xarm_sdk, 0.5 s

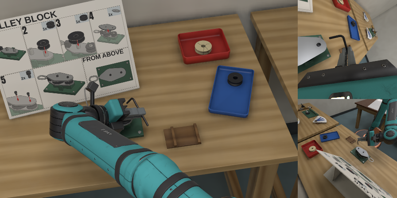R 473 -502 949, -58 -68 -45, -57 -6 82, 4. Base. Camera 154 231 1877, 25 -63 -74, -95 -30 -6
arm.set_servo_cartesian([473.2, -502.2, 948.8, 119.0, -20.5, -51.6])
arm.set_gripper_position(34)
base.move(0.0, 0.0, 0.0)

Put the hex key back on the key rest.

arm.set_servo_cartesian([406.0, -508.3, 929.3, 164.2, -16.2, -113.6])
arm.set_gripper_position(1)
base.move(0.0, 0.2, 0.0)
